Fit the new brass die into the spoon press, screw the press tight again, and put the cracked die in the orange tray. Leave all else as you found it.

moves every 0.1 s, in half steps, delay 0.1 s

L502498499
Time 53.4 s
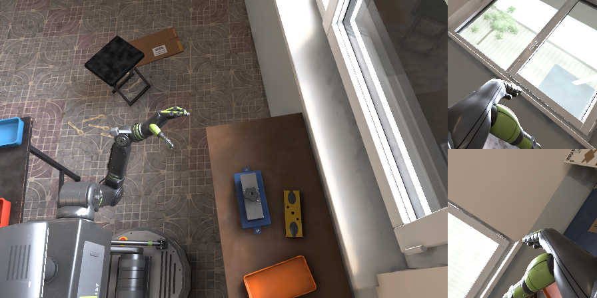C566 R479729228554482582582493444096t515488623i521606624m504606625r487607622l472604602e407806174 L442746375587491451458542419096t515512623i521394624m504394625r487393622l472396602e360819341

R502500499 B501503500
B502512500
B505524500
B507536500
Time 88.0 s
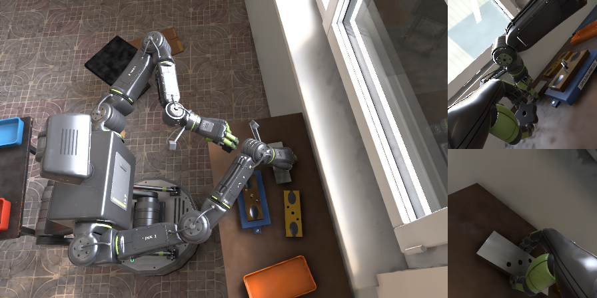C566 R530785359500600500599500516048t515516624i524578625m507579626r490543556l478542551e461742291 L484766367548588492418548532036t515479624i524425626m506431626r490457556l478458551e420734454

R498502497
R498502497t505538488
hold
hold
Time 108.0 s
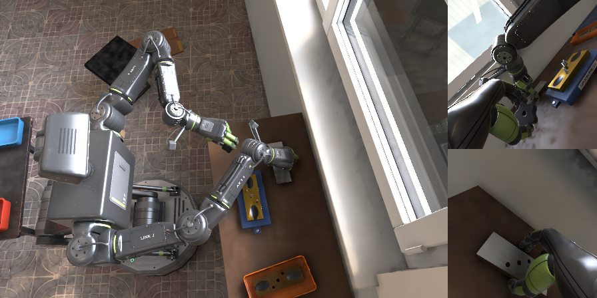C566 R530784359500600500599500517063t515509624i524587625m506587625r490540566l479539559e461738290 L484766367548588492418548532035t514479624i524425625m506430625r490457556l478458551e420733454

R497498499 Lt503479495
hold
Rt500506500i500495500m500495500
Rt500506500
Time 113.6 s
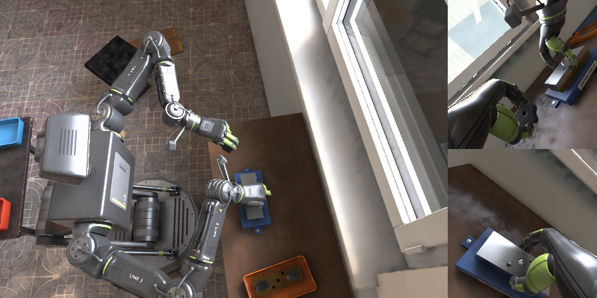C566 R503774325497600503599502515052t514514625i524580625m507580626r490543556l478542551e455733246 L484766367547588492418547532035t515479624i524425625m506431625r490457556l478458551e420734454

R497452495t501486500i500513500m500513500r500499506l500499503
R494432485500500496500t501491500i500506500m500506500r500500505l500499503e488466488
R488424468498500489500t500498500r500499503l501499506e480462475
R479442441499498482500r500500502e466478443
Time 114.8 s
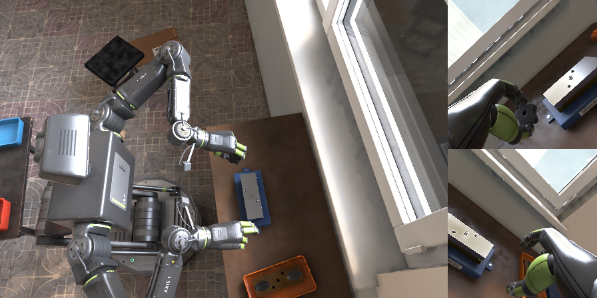C566 R493753287538592501591462517072t515503625i523591626m507590626r490541565l479539560e426732211 L490763353532595500405532501035t515479624i524425626m506431625r490457556l478458551e443724431

R482492455499500487500 L529480436493458520500t502478494i497515496m501507498e543474388
R491494477499500491500 L530480438492458521500e531474388
L530484438492458521500t502476493i498517496m501508497e521474387
R499498503 L532494437493458520500t502472492i498518496m500510497e512478388
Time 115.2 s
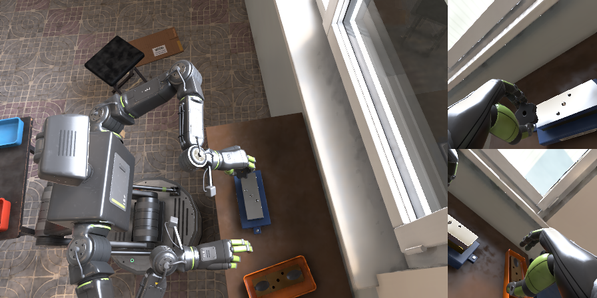C566 R489752276549587500586452518072t515503625i523591626m506590626r490540566l479539560e413736203 L496759338514599503406515469035t515478624i524425625m506431625r490457556l478458551e453719406

L532506437494462517500t503469490i497520495m500511496e504484390
L525520448494476510500e499492417
L515528467498490504500t503470490e501504451
L506518487
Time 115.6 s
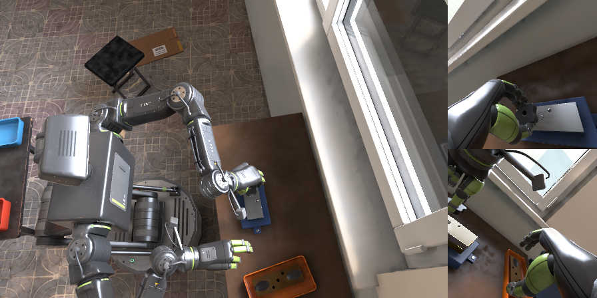C566 R490752276549587500586452518072t515503625i523591626m506590626r490540566l479539560e413736203 L502761324500600501416500445035t515478624i524425625m506431625r490457556l478458551e454715383

Lt503473492i497518496m501509497
L499498503t502479495i497515497m501507498
hold
hold
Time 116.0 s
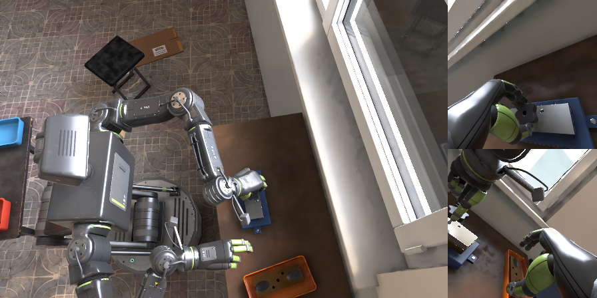C566 R489752277549587500586452518072t515503625i523591626m506590626r490540566l479539560e413736203 L503764322499600500417500444035t515478624i524425625m506431625r490457556l478458551e455716381

hold
R498498504
L499496505
R498498504
hold
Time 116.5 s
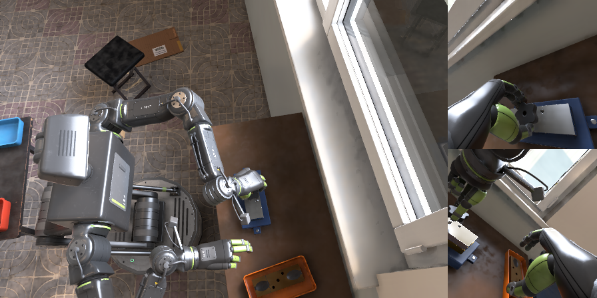C566 R489752277549587500586452518072t515503625i523591626m506590626r490540566l479539560e413736203 L503764322500600500417500445035t515478624i523425625m506431625r490457556l478458551e455716381

hold
L496502500
L494506501499500498500
L494508501
L497510502
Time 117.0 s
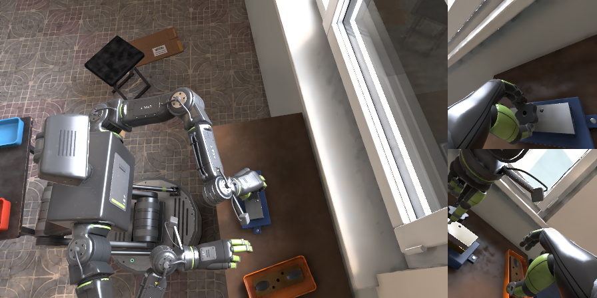C566 R489752277549587500586452518072t515503625i523591626m506590626r490540566l479539560e413736203 L503765322500600500417500445035t515478624i523425625m506431625r490457556l478458551e455716381

L497512502
L499510503500504500500
L499506503500520500500t501477494i498516497
L499506503501540502500t501474492i498518496m501508498
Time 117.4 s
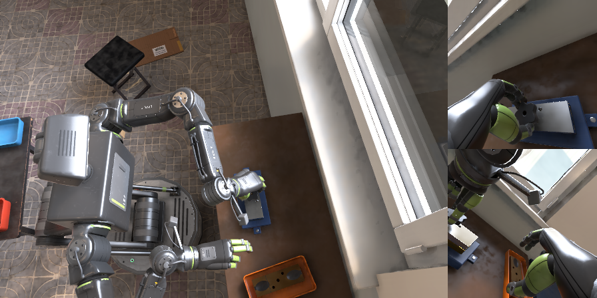C566 R489752277549587500586452518072t515503625i523591626m506590626r490540566l479539560e413736203 L502767322501600500416501446035t515478624i523425625m506431625r490457556l478458551e455717382

L499506503501564502500t502471491i498519496m501510497
L499508503501582502500t502470490i497520495e497510576
L498508504501590502500m500511497e495514578
L498508504502594503500
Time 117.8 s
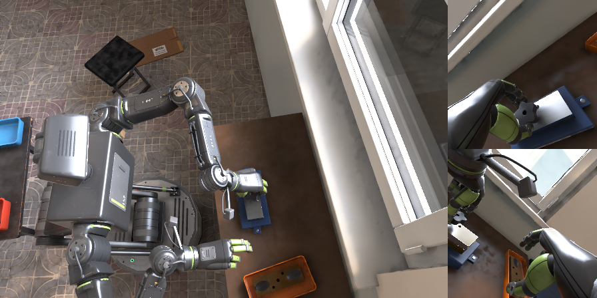C566 R489752277549587500586452518072t515503625i523591626m506590626r490540566l479539560e413736203 L503766322501600500401501486035t515478624i524425625m506431625r490457556l478458551e455718394

L499508503501594502500
L499508503501592502500
L500504500501592502500
L497500499500590500500
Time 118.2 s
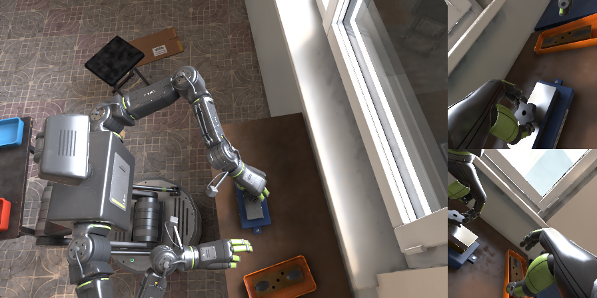C566 R490752277549587500586452518072t515503625i523591626m506590626r490540566l479539560e413736203 L503767323500600501415500553034t514477624i524425625m505431625r490457556l478458551e454725408

L497500499500588500500
L497500499501588502500
L497500499501574502500
L497500499501556502500
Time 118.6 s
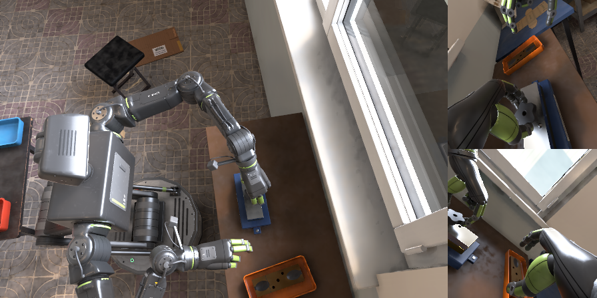C566 R489752277549587500586452518072t515503625i523591626m506590626r490540566l479539560e413736203 L503767323501600500467500594034t515478624i524425625m505431625r490457556l478458551e456735407

L496494500501534502500e505500476
L496488500
L496486500
hold
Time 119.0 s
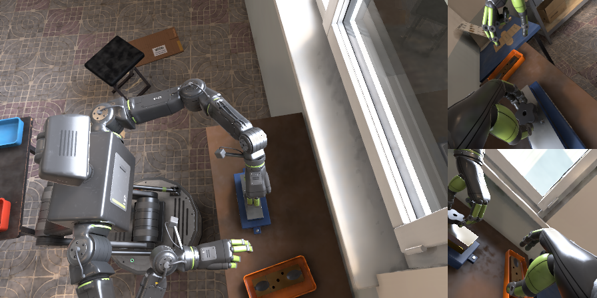C566 R490752277549587500586452518072t515503625i523591626m506590626r490540566l479539560e413737203 L503767323500600500494500600034t515478624i524425625m505431625r490457556l478458551e458736403

hold
L496494493t501481496i498512498m501507498
L496498489t500497500i500502500m500501500
L496498486500498500500t500501500i500498500m500498500
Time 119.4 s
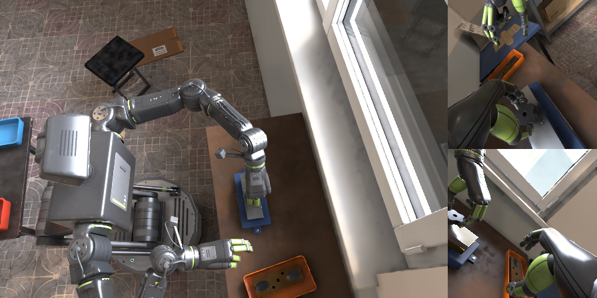C566 R489752277549587500586452518072t515503625i523591626m506590626r490540566l479539560e413737203 L503767322500600500493500600035t514480625i524426625m505432625r490457556l478458551e458736402

L496500486500496500500t501501499i500495500m500495500
L500500488500494500500t501504499i500490500m500488500r500501501l500501501
L502500492500492500500t502506499i500489500m500485500r500501502
L513498495500486500500t502504500i500495500m501489500r500502506l501502505
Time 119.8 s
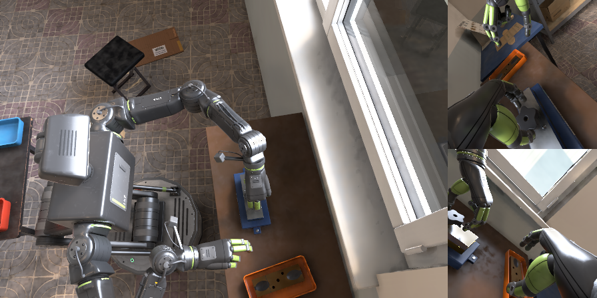C566 R489752277549587500586452518072t515503625i523591626m506590626r490540566l479539560e413737203 L503767320500600500490500600054t514491624i524419626m505424626r490457556l478458551e458736401

L525498495499482498500t502501500r500501504l500501504
L532498488499482498500r500501507l501501506
L532498479500484500500t499496500r500501505
L523498468500484500500t499494501r500501503l501501503
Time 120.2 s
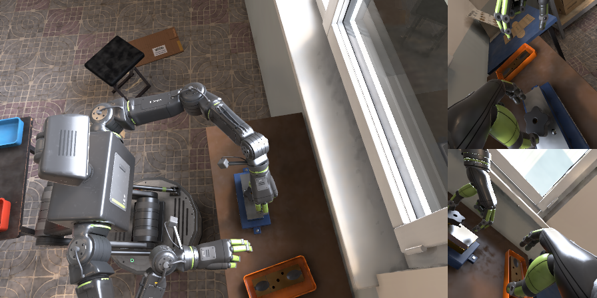C566 R489752277549587500586452518072t515503625i523591626m506590626r490540566l479539560e413737203 L509767317500600500478500597066t516497624i524416625m506416625r490459563l479460557e458735398

L509498460499482498500t500492501r500500502
L489498462499482498500t502491501r500500501l500500501
L474498469499484498500t505491500
L464500482500484500500t508495500e497484514
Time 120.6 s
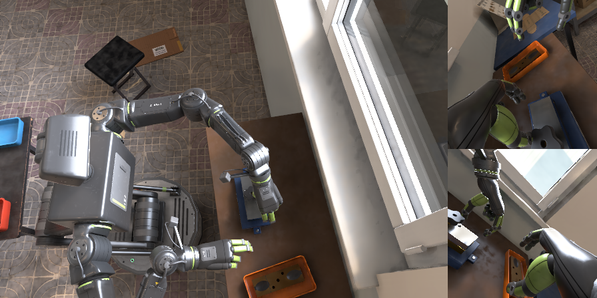C566 R490752277549587500586452518072t515503625i523591626m506590626r490540566l479539560e413737203 L510767309500600500466500594058t509489624i524416625m506416625r490460566l479461559e459734392

L461500498500482500500t508499500
L465500516500482500500t506502500
L471500529498482501500t504504500
L483500538497484499500t502506501
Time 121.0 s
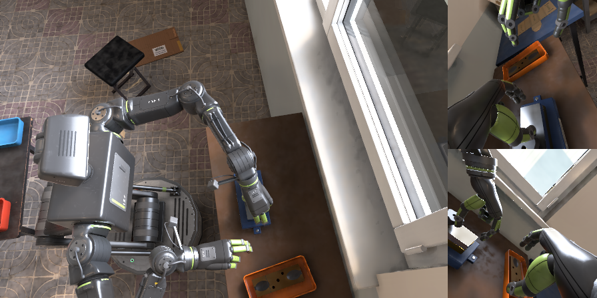C566 R489752277549587500586452518072t515503625i523591626m506590626r490540566l479539560e413736203 L503767310500600500454500589053t518484624i524416625m506416625r490460566l479461559e458731397

L496500544500484500500t499507501
L512500547500484500500t497507500
L526498540500484500500t495506500
L537498527500484500500t494504500
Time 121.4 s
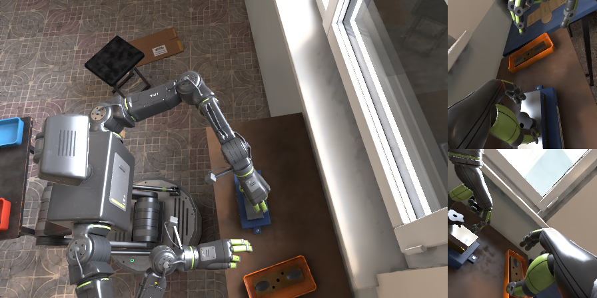C566 R489752277549587500586452518072t515503625i523591626m506590626r490540566l479539560e413736203 L503767318500600500443500582060t521491625i524416625m506416625r490460566l479461559e456730405

L544496516500484500500t493501500
L543496498500484500500t493498500e503492475
L537498485501484497500t494495499e506488464
L525496471501484497500t497493500
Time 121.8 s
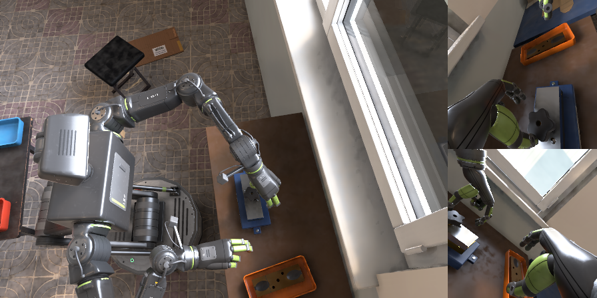C566 R489752277549587500586452518072t515503625i523591626m506590626r490540566l479539560e413736203 L513768320499600500433500574067t513497624i524416625m506416625r490460566l479461559e456729403

L512496465499484498500t500492500
L495496464499484498500t503492500
L479498468499484498500t506494500
L466498478500484500500t508498500
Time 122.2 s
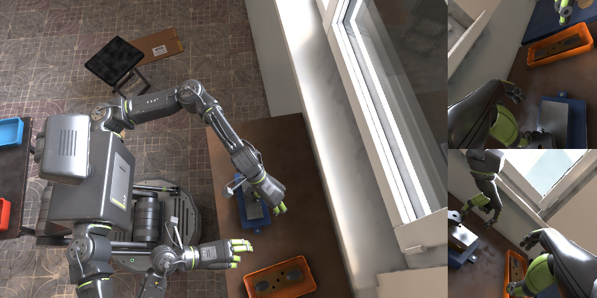C566 R490752277549587500586452518072t515503625i523591626m506590626r490540566l479539560e413736203 L515767313500600500425500566057t508488623i524416625m506416625r490460566l479461559e458727395

L458500492500484500500t508502501
L458500508500484500500t507506501
L464500526498484501500t504508501e491484531
L474500539498484501500t501508501e490484534
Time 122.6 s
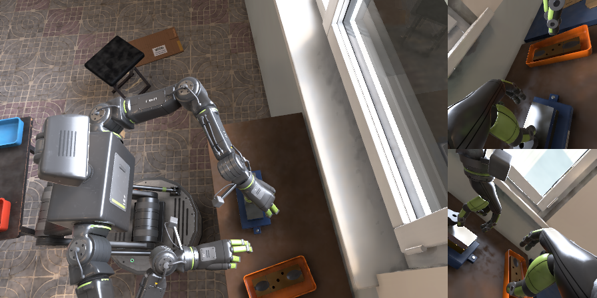C566 R489752277549587500586452518072t515503625i523591626m506590626r490540566l479539560e413736203 L507767312500600500417500556054t518485624i524416625m506416625r490460566l479461559e457724396

L487500545500484500500t499508500
L504498546500484500500t496507500
L518498545500484500500t495505500
L530498535500484500500t494502500
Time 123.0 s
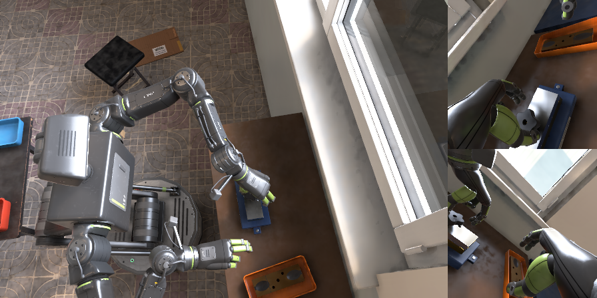C566 R489752277549587500586452518072t515503625i523591626m506590626r490540566l479539560e413736203 L506768321500600500411500545063t520494625i524416625m506416625r490460566l479461559e455722404

L538498521500484500500t494498500
L540498504500484500500t494495500
L537498487500484500500t496493500
L527498475501484497500t499492500
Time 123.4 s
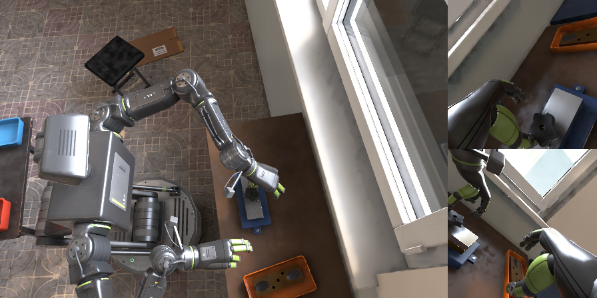C566 R489752277549587500586452518072t515503625i523591626m506590626r490540566l479539560e413736203 L515768324499600500406500533066t512497624i524416625m506416625r490460566l479461559e455723402

L514496468501484497500t503492500e505490450
L497496464499484498500t506494500e501486455
L481496465499484498500t508497500
L468498475499484498500t508501501
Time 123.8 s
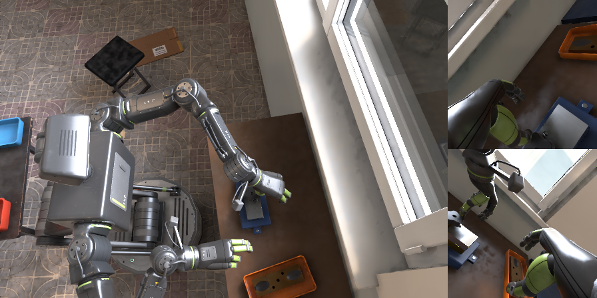C566 R490752277549587500586452518072t515503625i523591626m506590626r490540566l479539560e413736203 L518768318500600500402500522054t509485623i524416625m506416625r490460566l479461559e456721393

L460500487500484500500t507505501
L455500503500482500500t505507501
L456500519500482500500t502509500
L468500536498484501500t500509500
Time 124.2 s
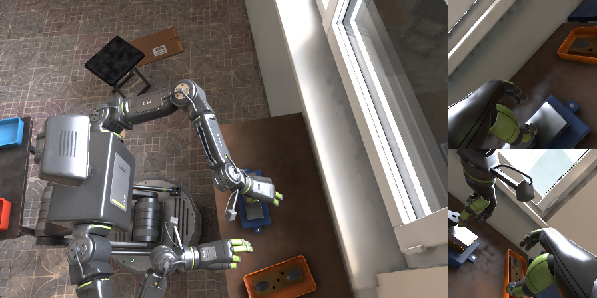C566 R489752277549587500586452518072t515503625i523591626m506590626r490540566l479539560e413736203 L510768316500600500400500509054t520485624i524416625m506416625r490460566l479461559e456719390

L480500545498484501500t497508500
L495498547500484500500t495506500
L511498545500484500500t494503500
L524498537500484500500t493499500e499496505
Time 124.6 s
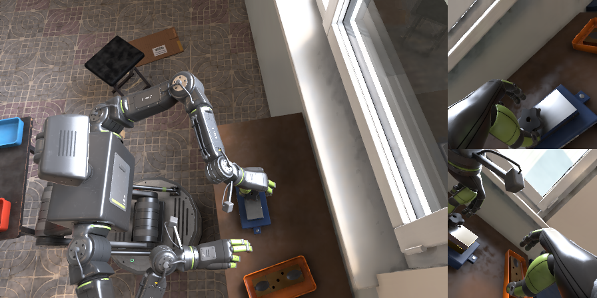C566 R489752277549587500586452518072t515503625i523591626m506590626r490540566l479539560e413736203 L507768325500600500400500496065t520496624i524416625m506416625r490460566l479461559e454717397

L534498526500486500500t494496500
L538496510500484500500t496493500
L536498495500484500500t499491500
L527498479499484498500t502491500
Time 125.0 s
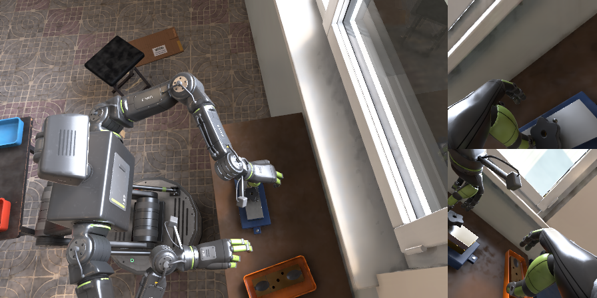C566 R489752277549587500586452518072t515503625i523591626m506590626r490540566l479539560e413736203 L514768329500600500401500484066t509497624i524416625m506416625r490460566l479461559e455718396

L517498469501484497500t506492501
L501498462501484497500t508496501
L484498461499484498500t509499501
L470498469498484501500t508504501
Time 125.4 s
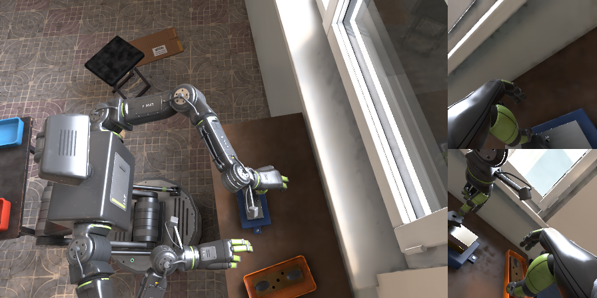C566 R490752277549587500586452518072t515503625i523591626m506590626r490540566l479539560e413736203 L518768323500600500404500472052t512483624i524416625m506416625r490460566l479461559e456719386

L458498481500484500500t505507500e496488477
L454500497499484498500t502508500e494484494
L454500513500484500500t499509500
L465500530500484500500t497508500
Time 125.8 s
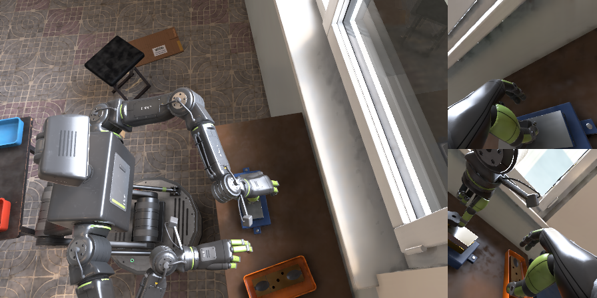C566 R489752277549587500586452518072t515503625i523591626m506590626r490540566l479539560e413736203 L509769320501600500408500460056t521487624i524416625m506416625r490460566l479461559e455716382

L471498534500484500500t495506500
L477498512500480500500t494503500
L479498485500480500500t494500500
L487498482500488500500t496498500
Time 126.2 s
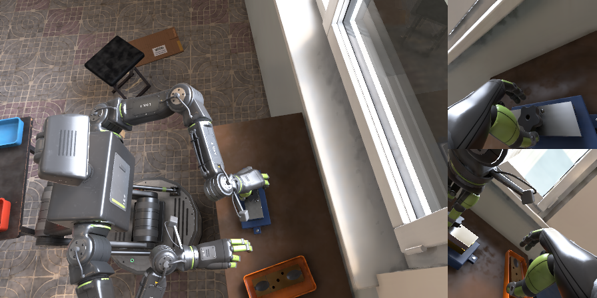C566 R489752277549587500586452518072t515503625i523591626m506590626r490540566l479539560e413736203 L504769324501600500415501447064t516495624i524416625m506416625r490460566l479461559e454715384

L496498493t499497500
Lt501497500
hold
Lt501495500i500505500m500505500
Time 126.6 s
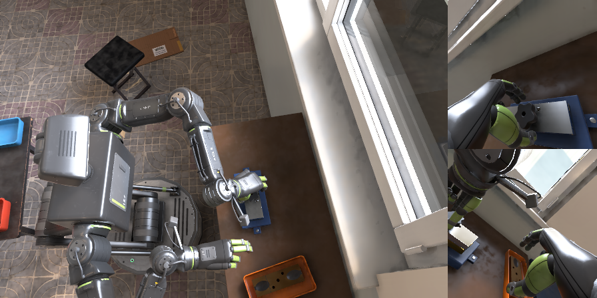C566 R489752277549587500586452518072t515503625i523591626m506590626r490540566l479539560e413736203 L503769322501600500417501444061t515492624i524416625m506416625r490460566l479461559e454715381

L498500504t500495500
Lt500495500i500505500m500505500
L499500503t500496500i500505500m500505500
Lt500496500i500505500m500505500
